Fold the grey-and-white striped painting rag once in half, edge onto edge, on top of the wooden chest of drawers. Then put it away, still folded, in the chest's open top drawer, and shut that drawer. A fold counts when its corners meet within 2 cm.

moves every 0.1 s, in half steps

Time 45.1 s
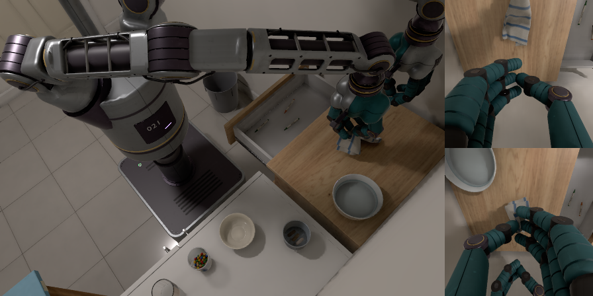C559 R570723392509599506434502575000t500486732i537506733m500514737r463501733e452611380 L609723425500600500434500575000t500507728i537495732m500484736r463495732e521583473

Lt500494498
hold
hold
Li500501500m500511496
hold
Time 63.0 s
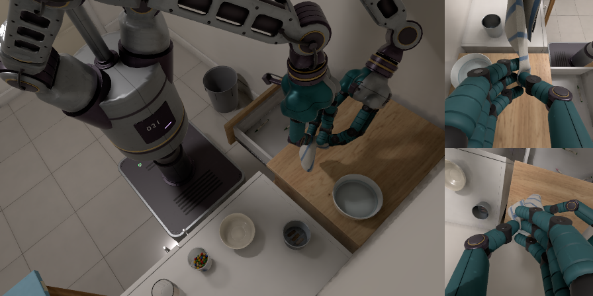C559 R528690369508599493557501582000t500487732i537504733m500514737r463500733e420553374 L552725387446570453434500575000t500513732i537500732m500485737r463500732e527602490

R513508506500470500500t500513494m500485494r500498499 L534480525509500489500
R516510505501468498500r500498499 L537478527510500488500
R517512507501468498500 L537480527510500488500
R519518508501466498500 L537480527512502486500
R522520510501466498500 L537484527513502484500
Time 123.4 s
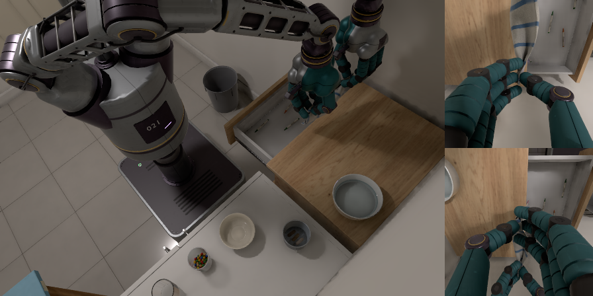C559 R540720414505600502434502575000t500487732i537502732m500515737r463498731e441581380 L578721446502600497434503575000t500515733i537497734m500487737r463496734e504558491

R470506531t500512495i500501500m500485495r500501501 L469504532t500495498i500501499m500509496
R460510543t500511495i500502500m500486495r500502501 L459510545t500492497i500502499m500511496r500502500
R458514546t500510496 L458514546
R463532538t500509496m500487495 L466532537r500502499
R475550524i500501501 L476548525
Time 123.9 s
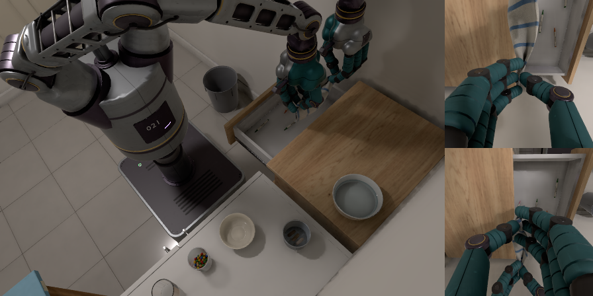C559 R531725424506600501434503575000t500487732i537504732m500515737r463500732e440577384 L569726456503600497434504575000t500515732i537498733m500487737r463498734e501555495

R490562508t500508497i500501501r500501501 L489560510
R499560497502500501500 L499560497502500501500
R510554485 L511554483
R520548473 L520548473
R527542463m500487496 L529538464e540554479
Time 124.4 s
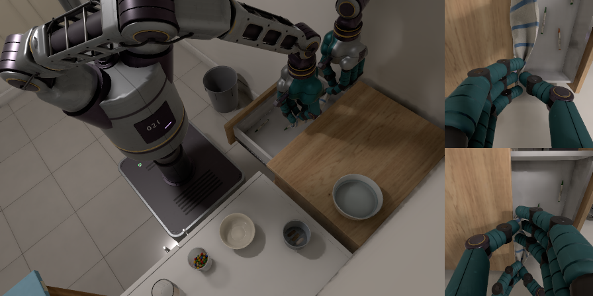C559 R532741423505600501434502575000t500487732i537505733m500515737r463501733e446588384 L570741455501600498434502575000t500515732i537498733m500487737r463498733e510566492

R531536456 L534532460
R534528455 L536528459
R535524454 L539524456
R535524454 L539524456
R534526455 L537524458
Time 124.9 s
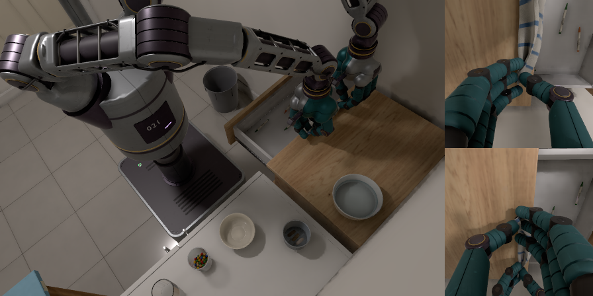C559 R543751410504600502434501575000t500487732i537505733m500515738r463501733e450602380 L581752443500600498434502575000t500515732i537498733m500487737r463498733e519579485

R529522464 L533520464
R520516473 L523514472
R510504485 L509506487
R501498496
L497494501
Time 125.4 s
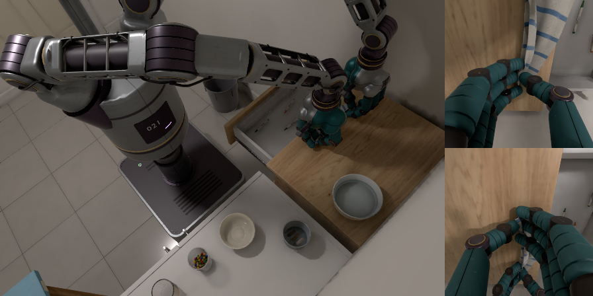C559 R548756404504600502434501575000t500487732i537505733m500515738r463501733e451609378 L587756437501600498434502575000t500515732i537498733m500487737r463498733e522586480

hold
hold
hold
R497496501
R499496502
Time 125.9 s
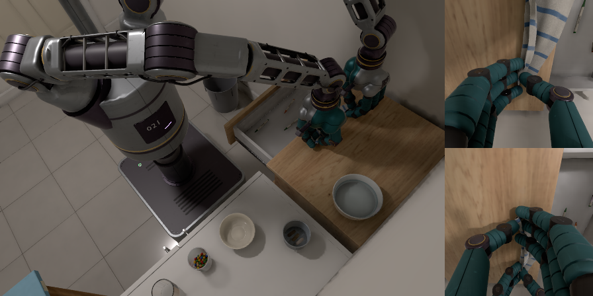C559 R549756404505600502434502575000t500487732i537505733m500515738r463501733e451609378 L587756437502600498434503575000t500515732i537498733m500487737r463498733e522585480

L499496502
hold
hold
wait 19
Lt500493497i500499500m500510496r500499501
Lt500499498i500492500m500503496r500492501
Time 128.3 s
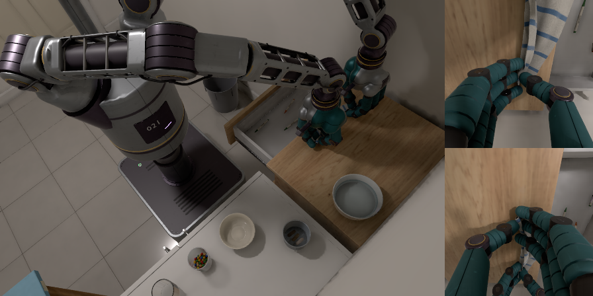C559 R549756404505600502434502575000t500487732i537505733m500515738r463501733e451609379 L587756437502600498434503575000t500515732i537498733m500487737r463498733e522585480

Lt500508499i500483501m500494497r500483502
Lt500512500i500482501m500490498r500482501
Lt500512500i500485501m500489499r500485501
Lt500507500m500493500
Lm500498500
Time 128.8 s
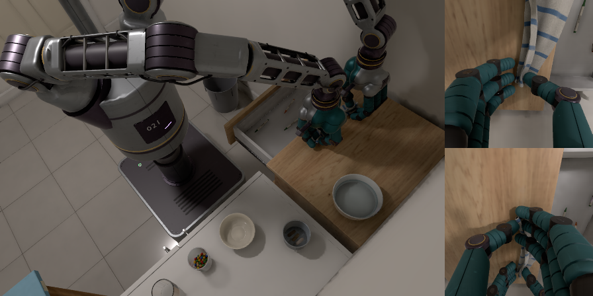C559 R549756404505600502434502575000t500487732i537505733m500515738r463501733e451609379 L587756437502600498434503575021t500526732i537478734m500476735r463478735e522585480

hold
Li500499500
hold
hold
hold
hold
L496494499
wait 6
